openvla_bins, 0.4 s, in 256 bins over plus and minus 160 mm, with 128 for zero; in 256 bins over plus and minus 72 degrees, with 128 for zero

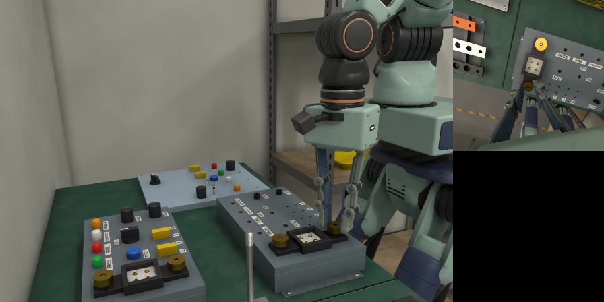R 178 105 614, 3 96 27, -77 -15 62, 24. Base. Camera 348, -3 -96 -28

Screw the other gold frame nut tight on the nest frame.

128 128 128 128 125 127 73 128 128 128
